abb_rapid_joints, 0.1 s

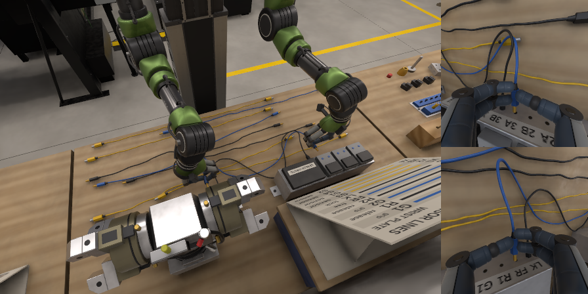R joints -8 1 88 -20 -93 -84, 460 -157 58, -3 34 -94, -1 94 34, 2, tips 0 -10 127, 12 8 131, -12 10 131. L joints 6 2 87 -19 -86 -99, 468 250 56, -3 -35 -94, 6 93 -35, 2, tips 0 10 127, 12 -9 131, -12 -10 131. Torso joints 818. Base. Camera 757 -206 691, -52 18 -84, 35 94 -1
T_ROB_R: MoveAbsJ [-7.9,1.3,87.7,-19.6,-92.6,-83.9], vmax, fine, tool0;
T_ROB_R: g_MoveTo 1.6;
T_ROB_R: Set_thumb [0.0,-9.9,127.5];
T_ROB_R: Set_index [11.5,7.9,131.0];
T_ROB_R: Set_middle [-11.5,9.8,131.1];
T_ROB_L: MoveAbsJ [6.1,1.7,87.0,-19.2,-85.8,-98.9], vmax, fine, tool0;
T_ROB_L: g_MoveTo 1.9;
T_ROB_L: Set_thumb [0.0,9.8,127.4];
T_ROB_L: Set_index [11.5,-8.6,130.9];
T_ROB_L: Set_middle [-11.5,-9.7,131.3];
Set_torso [817.9];
Set_base [0.0,0.0,0.0];

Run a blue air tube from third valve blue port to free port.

T_ROB_R: MoveAbsJ [-8.3,3.7,81.7,-19.2,-87.8,-84.5], vmax, fine, tool0;
T_ROB_R: g_MoveTo 0.0;
T_ROB_R: Set_thumb [0.0,-1.3,122.8];
T_ROB_R: Set_index [11.5,-3.1,123.1];
T_ROB_R: Set_middle [-11.5,-2.2,123.1];
T_ROB_L: MoveAbsJ [5.7,4.0,81.2,-18.9,-81.4,-99.5], vmax, fine, tool0;
T_ROB_L: g_MoveTo 0.0;
T_ROB_L: Set_thumb [0.0,0.8,122.4];
T_ROB_L: Set_index [11.5,2.2,123.9];
T_ROB_L: Set_middle [-11.5,2.1,124.0];
Set_base [-0.1,0.0,0.0];
